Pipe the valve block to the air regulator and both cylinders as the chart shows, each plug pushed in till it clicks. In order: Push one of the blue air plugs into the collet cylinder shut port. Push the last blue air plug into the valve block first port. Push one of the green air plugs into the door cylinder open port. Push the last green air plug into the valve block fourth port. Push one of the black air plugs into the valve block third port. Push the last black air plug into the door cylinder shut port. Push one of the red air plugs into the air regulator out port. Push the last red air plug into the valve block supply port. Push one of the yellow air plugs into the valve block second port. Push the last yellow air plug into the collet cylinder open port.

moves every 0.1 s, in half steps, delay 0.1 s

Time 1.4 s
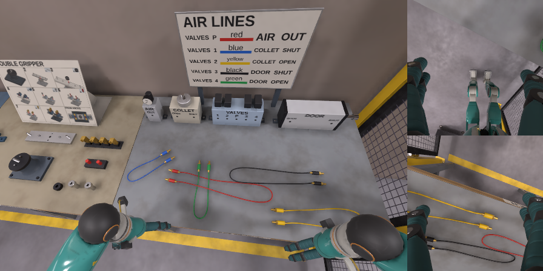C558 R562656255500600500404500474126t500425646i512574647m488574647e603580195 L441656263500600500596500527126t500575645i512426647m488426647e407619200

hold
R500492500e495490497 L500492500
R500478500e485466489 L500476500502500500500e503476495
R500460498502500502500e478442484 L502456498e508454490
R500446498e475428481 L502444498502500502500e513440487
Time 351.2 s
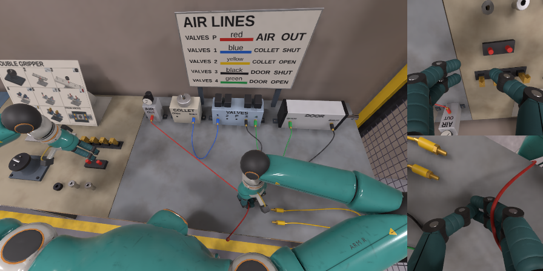C558 R525671288506599485406500465000t500496644i512502646m488502646e589608264 L385642326503599510404500530040t500529645i512472647m488472646e323590277

R510500497
hold
hold
hold
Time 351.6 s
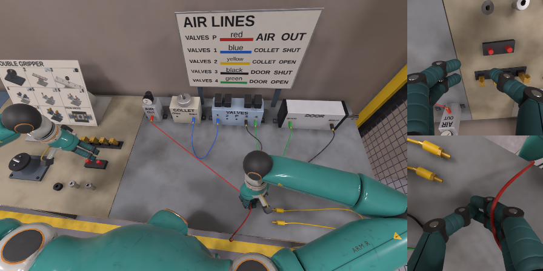C558 R527671287506599485406500465000t500496644i512502646m488502646e589607262 L385642326503599510404500530040t500529645i512472647m488472646e323590277

hold
hold
hold
hold
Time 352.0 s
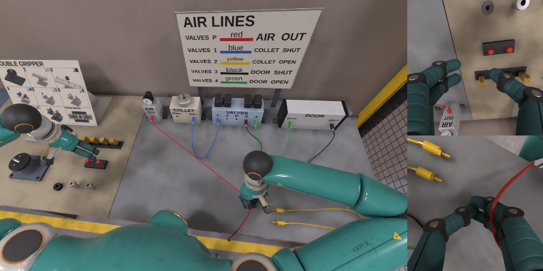C558 R527671287506599485406500465000t500496644i512502646m488502646e589607262 L385642326503599510404500530040t500529645i512472647m488472646e323590277

hold
hold
hold
hold
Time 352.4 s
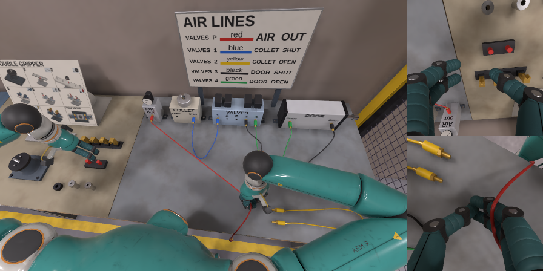C558 R527671287506599485406500465000t500496644i512502646m488502646e589607262 L385642326503599510404500530040t500529645i512472647m488472646e323590277

hold
hold
hold
hold
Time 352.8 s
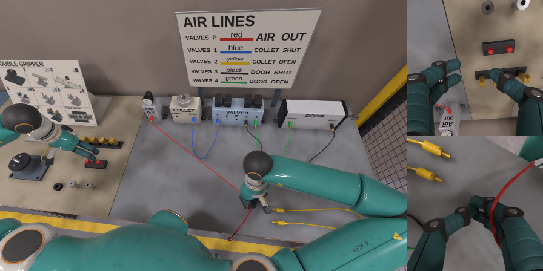C558 R527671287506599485406500465000t500496644i512502646m488502646e589607262 L385642326503599510404500530040t500529645i512472647m488472646e323590277

hold
hold
hold
hold
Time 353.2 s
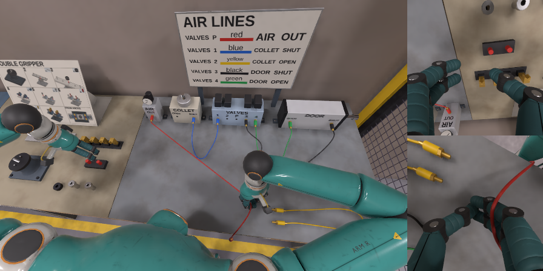C558 R527671287506599485406500465000t500496644i512502646m488502646e589607262 L385642326503599510404500530040t500529645i512472647m488472646e323590277

hold
hold
hold
hold
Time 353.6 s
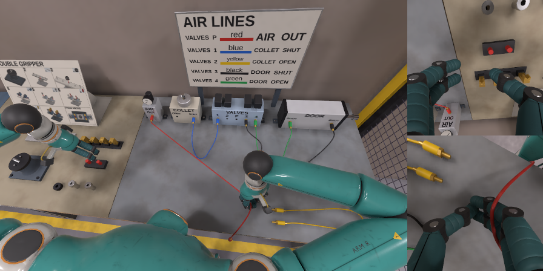C558 R527671287506599485406500465000t500496644i512502646m488502646e589607262 L385642326503599510404500530040t500529645i512472647m488472646e323590277

hold
hold
hold
hold
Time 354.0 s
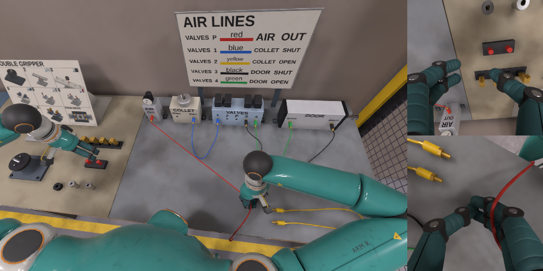C558 R527671287506599485406500465000t500496644i512502646m488502646e589607262 L385642326503599510404500530040t500529645i512472647m488472646e323590277

hold
hold
hold
hold
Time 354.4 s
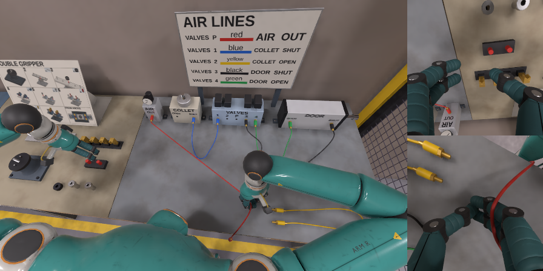C558 R527671287506599485406500465000t500496644i512502646m488502646e589607262 L385642326503599510404500530040t500529645i512472647m488472646e323590277

hold
hold
hold
hold
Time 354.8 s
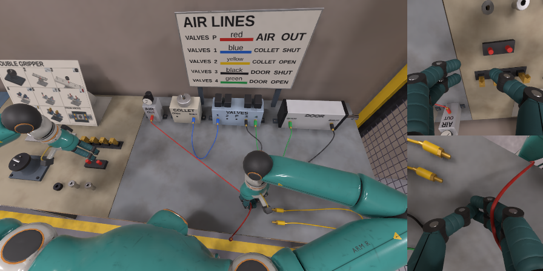C558 R527671287506599485406500465000t500496644i512502646m488502646e589607262 L385642326503599510404500530040t500529645i512472647m488472646e323590277

hold
hold
hold
hold
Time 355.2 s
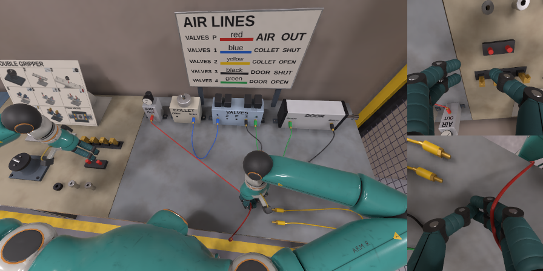C558 R527671287506599485406500465000t500496644i512502646m488502646e589607262 L385642326503599510404500530040t500529645i512472647m488472646e323590277

hold
hold
hold
hold
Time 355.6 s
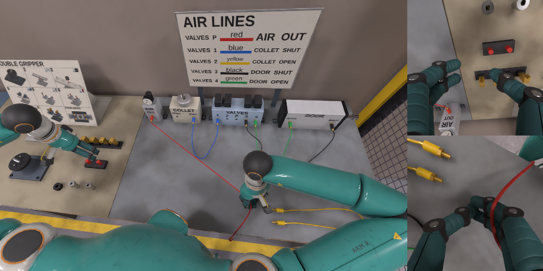C558 R527671287506599485406500465000t500496644i512502646m488502646e589607262 L385642326503599510404500530040t500529645i512472647m488472646e323590277

hold
hold
hold
hold
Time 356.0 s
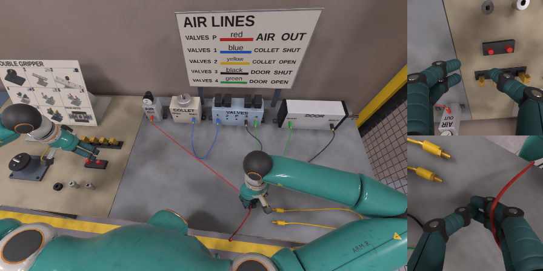C558 R527671287506599485406500465000t500496644i512502646m488502646e589607262 L385642326503599510404500530040t500529645i512472647m488472646e323590277

hold
hold
hold
hold
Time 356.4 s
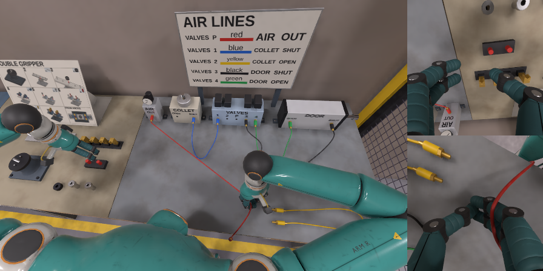C558 R527671287506599485406500465000t500496644i512502646m488502646e589607262 L385642326503599510404500530040t500529645i512472647m488472646e323590277

hold
hold
hold
hold
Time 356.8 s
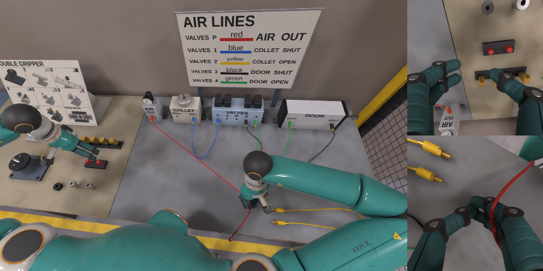C558 R527671287506599485406500465000t500496644i512502646m488502646e589607262 L385642326503599510404500530040t500529645i512472647m488472646e323590277

hold
hold
hold
hold
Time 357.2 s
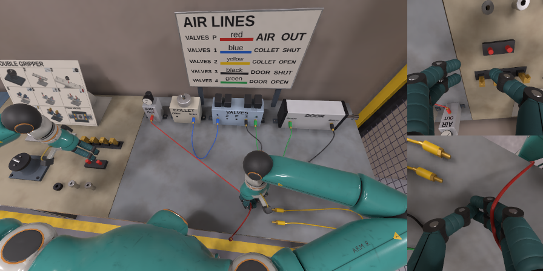C558 R527671287506599485406500465000t500496644i512502646m488502646e589607262 L385642326503599510404500530040t500529645i512472647m488472646e323590277

hold
hold
hold
hold
hold
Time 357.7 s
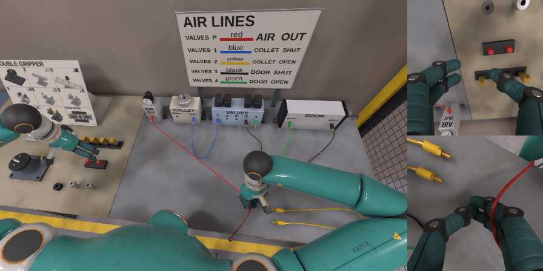C558 R527671287506599485406500465000t500496644i512502646m488502646e589607262 L385642326503599510404500530040t500529645i512472647m488472646e323590277

R500496500
R500492500
R500490500
R500488500
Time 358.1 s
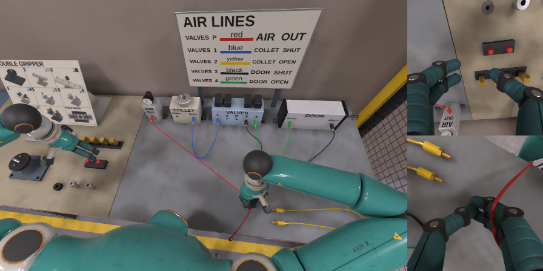C558 R527670287506599485406500465000t500496644i512502646m488502646e589606262 L385642326503599510404500530040t500529645i512472647m488472646e323590277

R500488500
R500488500
R500488500
R498488501
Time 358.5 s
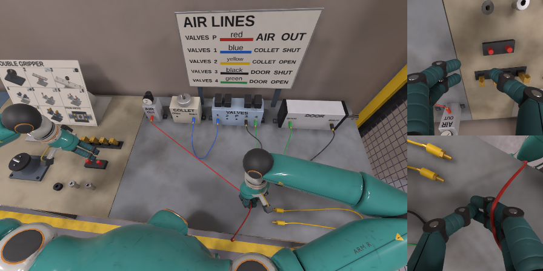C558 R526668287506599485406500465000t500496644i512502646m488502646e589606262 L385642326503599510404500530040t500529645i512472647m488472646e323590277

R498488501
R498490501
R500490500
R500488500
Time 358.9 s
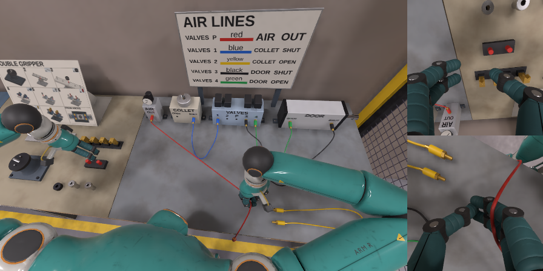C558 R526665288506599485406500465000t500496644i512502646m488502646e589605262 L385642326503599510404500530040t500529645i512472647m488472646e323590277

R498488501
R498488501
R498488501
R498488501
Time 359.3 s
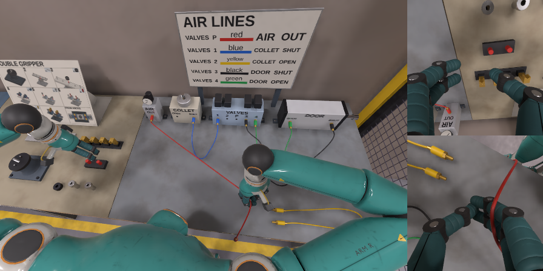C558 R526663288506599485406500465000t500496644i512502646m488502646e589604263 L385642326503599510404500530040t500529645i512472647m488472646e323590277

R498490501
R498490501
R500488500
R499488498
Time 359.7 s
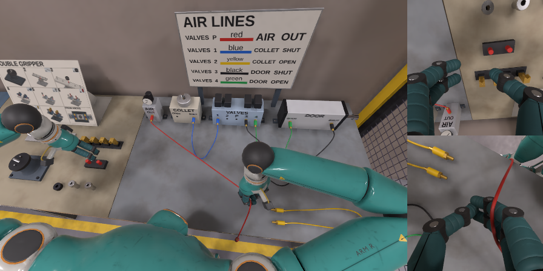C558 R525660288506599485406500465000t500496644i512502646m488502646e588603263 L386642326503599510404500530040t500529645i512472647m488472646e323590277

R497488499
R498488501
R498490501
R498490501
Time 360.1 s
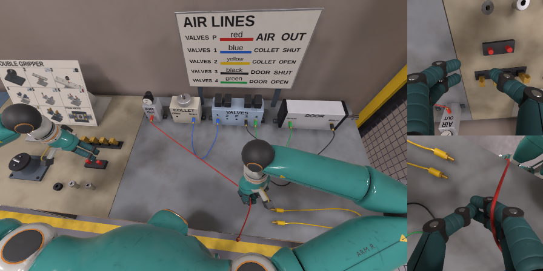C558 R525658288506599485406500465000t500496644i512502646m488502646e588602263 L385642326503599510404500530040t500529645i512472647m488472646e323590277

R498490501
R500488500
R500488500
R498488501501498502500
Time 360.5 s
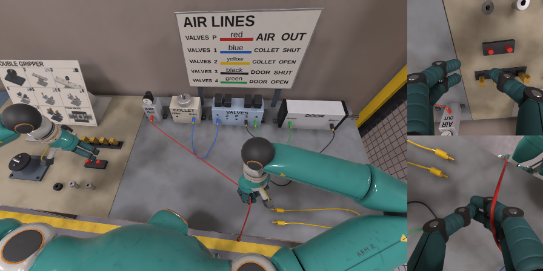C558 R525655288506599485406500465000t500496644i512502646m488502646e588601264 L385642326503599510404500530040t500529645i512472647m488472646e323590277

R498490501
R498490501
R499488498501498502500
R499488498
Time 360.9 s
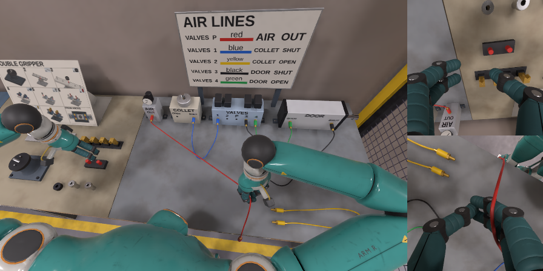C558 R524653288505599485407500464000t500496644i512502646m488502646e588600263 L385642326503599510404500530040t500529645i512472647m488472646e323590277

R497488499503498501500
R498488501
R500488500
R500488500501498502500
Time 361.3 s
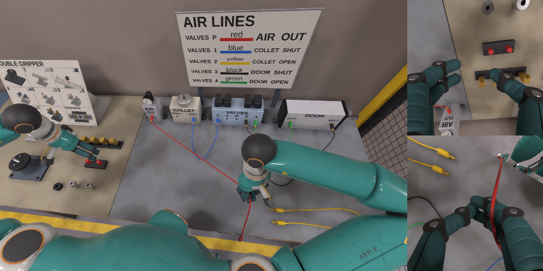C558 R524650288505599487407500463000t500496644i512502646m488502646e588599264 L385642326503599510404500530040t500529645i512472647m488472646e323590277

R497490499
R497490499503498501500
R500488500503498501500
R500488500
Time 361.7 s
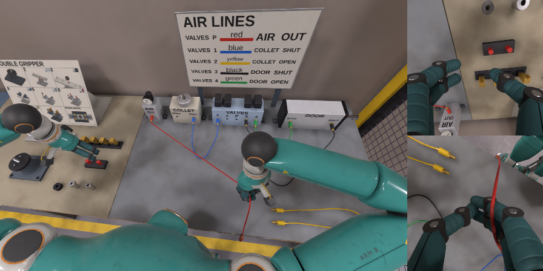C558 R523648289505599488408500462000t500496644i512502646m488502646e587598264 L385642326503599510404500530040t500529645i512472647m488472646e323590277

R498488501501498502500
R498488501
R498488501501498502500
R497488499504498502500
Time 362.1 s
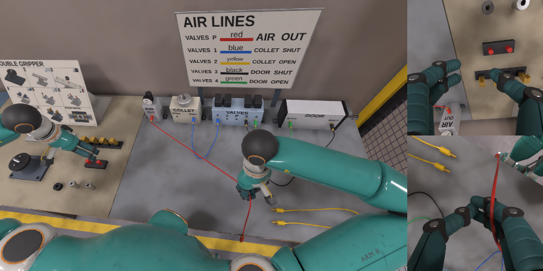C558 R523646289504599489408499461000t500496644i512502646m488502646e587597264 L385642326503599510404500530040t500529645i512472647m488472646e323590277

R499488498
R500488500501498502500
R498490501501498502500
R498490501503498501500
